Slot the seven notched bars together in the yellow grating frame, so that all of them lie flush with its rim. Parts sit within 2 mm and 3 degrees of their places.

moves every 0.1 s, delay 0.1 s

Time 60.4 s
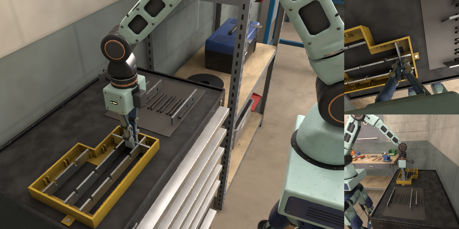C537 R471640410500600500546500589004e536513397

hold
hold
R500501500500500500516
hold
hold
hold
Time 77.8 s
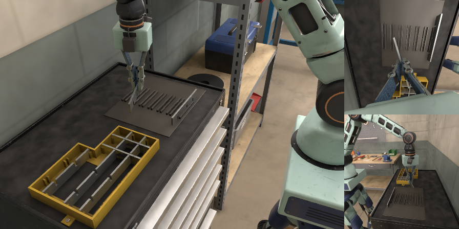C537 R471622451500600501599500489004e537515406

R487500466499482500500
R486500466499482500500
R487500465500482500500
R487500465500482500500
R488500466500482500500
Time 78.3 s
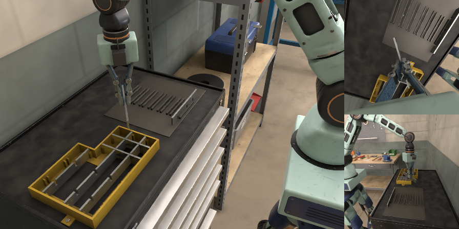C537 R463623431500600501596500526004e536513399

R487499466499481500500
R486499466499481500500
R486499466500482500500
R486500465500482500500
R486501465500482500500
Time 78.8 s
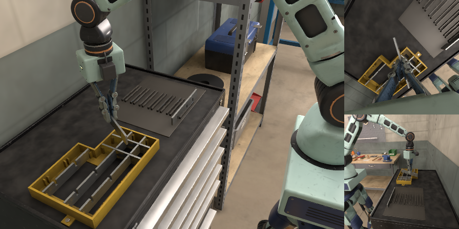C537 R456623412500600501581500558004e533514394

R486501466499482500500
R487501465499482501500
R488503467500484501500
R489505470500485500500
R490508473500486500500
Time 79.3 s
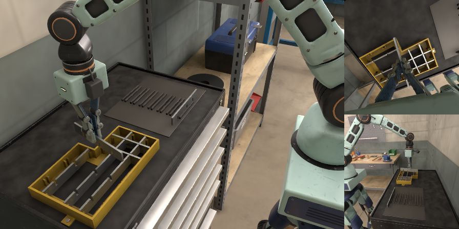C537 R449624395500600500561500579004e530516391

R491509478500489500500
R494511483499491500500
R496512488499494500500
R499510495500497501500
R500507498
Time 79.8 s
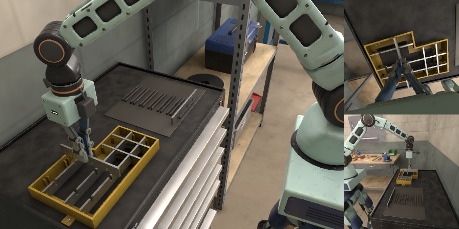C537 R446630386500600500546500589004e524521388

R500503500
hold
hold
hold
R501500500500500499500
hold
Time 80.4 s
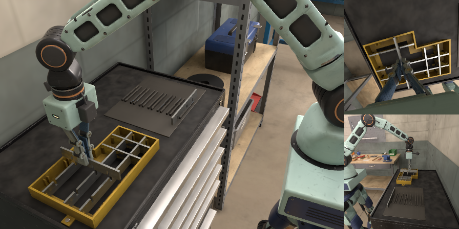C537 R446631386499600500546500589004e524521388

R501501500
R501502501
R500504501
R500504500
R500504500
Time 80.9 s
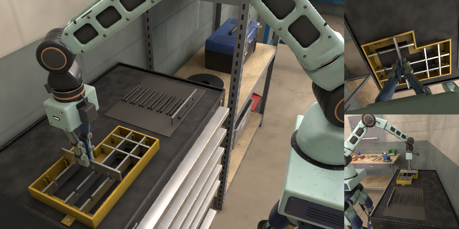C537 R446633386500600500546500589004e523522388

R500504500
R500504500
R501505500
R501505500
R500506500
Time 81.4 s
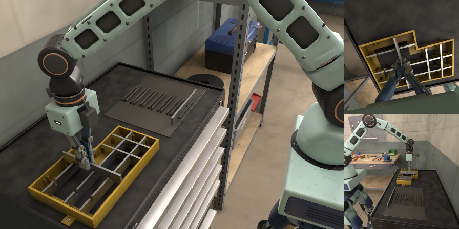C537 R446636386500600500546500589004e523522388

R500506501
R500506501
R500506501
R500506501
R500505500
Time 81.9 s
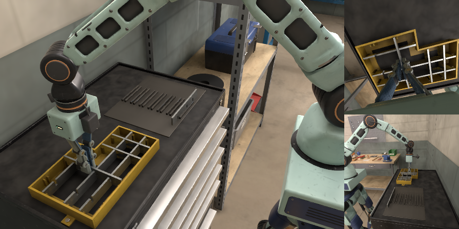C537 R446639386500600500546500589004e521524388

R500503500
R500501500
hold
hold
R500501500500500500516
hold
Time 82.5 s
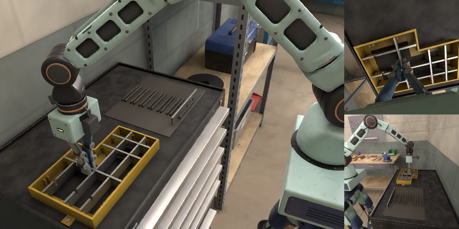C537 R446640386500600501546500589005e521524388

hold
hold
hold
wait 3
R500497500
R500494500
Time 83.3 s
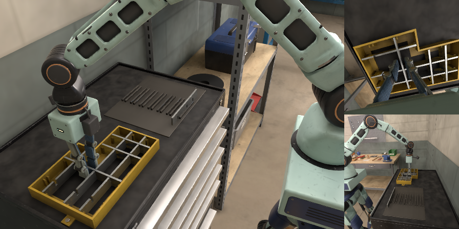C537 R446641386500600501546500589022e521524388

R500488500
R500484500
R503481504500498499500
R507481508500495499500
R513483514500490500500
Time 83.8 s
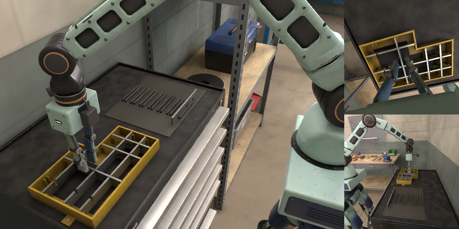C537 R447634386500600501545500589022e524522388

R518486519500486500500
R522489523500484500500
R523491525500483500500
R525493527500482499500
R526495529500481499500
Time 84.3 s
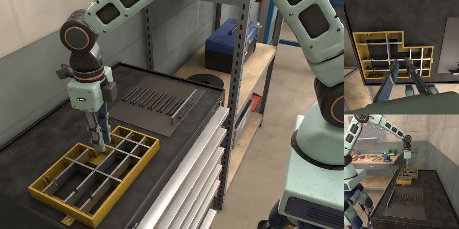C537 R456627397499600501521500598022e534514394

R526499529500481499500
R524500527500482499500
R524501526500482499500
R525501527500482500500
R525500527500482500500
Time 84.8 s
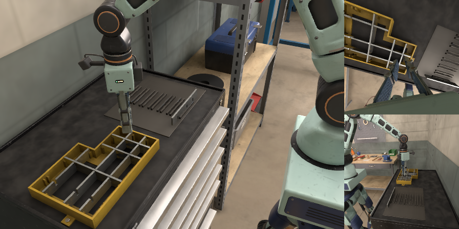C537 R470626412500600500486500599022e544509400

R526499528500482500500
R525499527500482499500
R526500527500481499500
R525501527500482500500
R525501528500482500500
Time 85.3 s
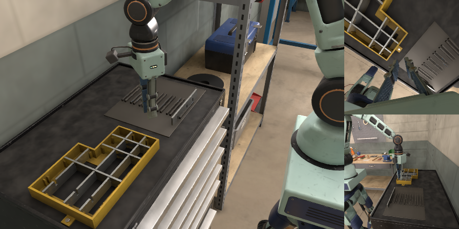C537 R484626427500600500453500588022e553505405

R526501529500482499500
R526502527501482499500
R525504527501482500500
R524507527500482500500
R521510525500483500500
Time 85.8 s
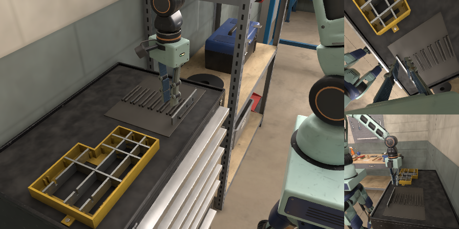C537 R500627443499600500424500565022e561504410

R518513521500484499500
R514516515501488499500
R509518510501493500500
R505518504500497500500
R501516501
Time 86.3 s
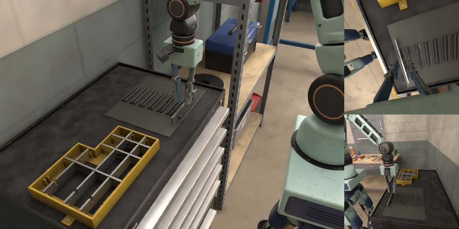C537 R507634452500600499412500547022e562506415

R500513500
R500508500
R500504500
hold
hold
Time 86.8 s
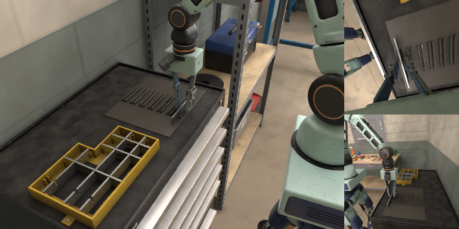C537 R508640452500600499411500546022e559508418

R500500499500500500478
hold
hold
hold
hold
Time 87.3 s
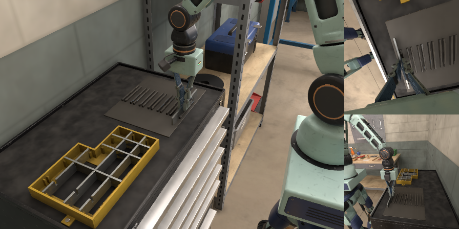C537 R507640452500600499411500546005e559508418

hold
hold
hold
R500496500
R500493500
R500488500
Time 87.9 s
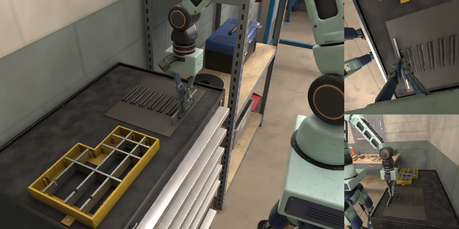C537 R507640452500600499411500546004e560507418

R500483500
R499480499
R496479496
R491479490500504500500
R485479483500509500500
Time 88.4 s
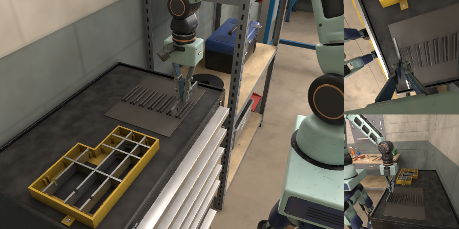C537 R507631451500600500411500546004e563505414

R480483476500512500500
R476488471500515500500
R475492471500516500500
R474494471500517500500
R475496470500517500500
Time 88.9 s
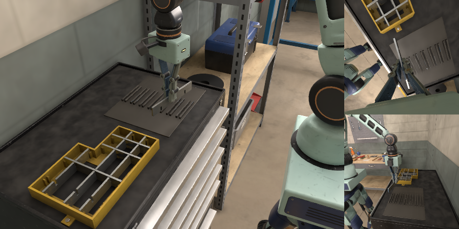C537 R496623438500600500425500566004e561503407

R475498469500517500500
R475499469500517501500
R474499469499516501500
R474499469499516500500
R474499468500517500500
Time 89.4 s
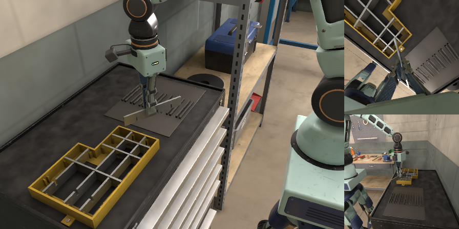C537 R482622422500600500450500586004e553505403

R475500469500517501500
R475499469500517501500
R474499470500517500500
R474499470500516500500
R474500469500516501500
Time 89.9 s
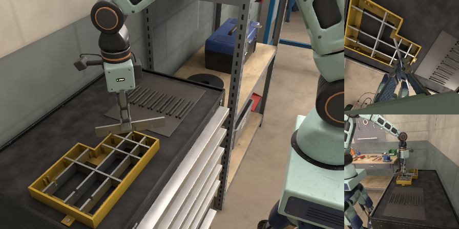C537 R467622405500600501480500598004e543508398

R474499469500517501500
R474499470500517501500
R474500469499517500500
R474502469499517500500
R475504471500516501500
